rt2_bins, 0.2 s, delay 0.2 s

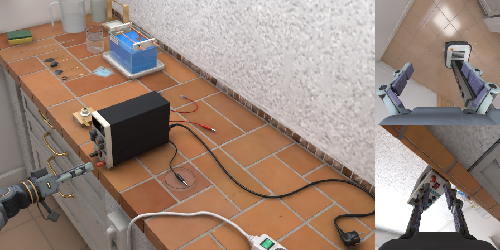R 433 -370 25, 76 -65 -5, 48 61 -62, 34. L 402 338 267, 0 0 -100, 0 -100 0, 106. Camera -479 -742 908, 80 7 -60, 13 -99 5

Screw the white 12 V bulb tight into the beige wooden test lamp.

0 130 136 130 156 120 135 173 128 128 128 128 128 128 0
